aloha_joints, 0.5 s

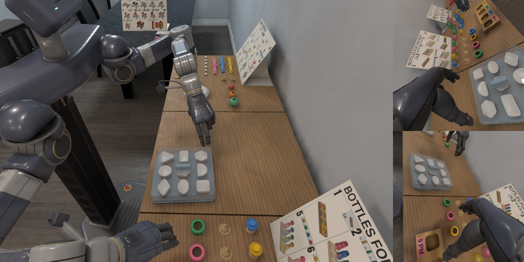R joints 84 79 -62 94 109 -94 -47, 400 -361 213, 0 0 -100, 50 86 0, 96, tips 15 -12 123, 21 106 124, 4 106 125, -13 107 122, -28 104 102. L joints 46 99 -80 113 88 -60 8, 438 60 202, 13 7 -99, -50 87 0, 90, tips 15 6 124, 24 -100 126, 6 -99 125, -10 -40 66, -21 -39 59. Torso joints 482. Camera 564 -514 759, -17 71 -68, 97 22 -2
[0.803, 1.720, -1.398, 1.967, 1.543, -1.043, 0.146, 0.94, 0.015, 0.006, 0.124, 0.024, -0.100, 0.126, 0.006, -0.099, 0.125, -0.010, -0.040, 0.066, -0.021, -0.039, 0.059, 1.470, 1.382, -1.085, 1.633, 1.909, -1.644, -0.824, 1.00, 0.015, -0.012, 0.123, 0.021, 0.106, 0.124, 0.004, 0.106, 0.125, -0.013, 0.107, 0.122, -0.028, 0.104, 0.102, 0.482]

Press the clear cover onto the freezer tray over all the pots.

done
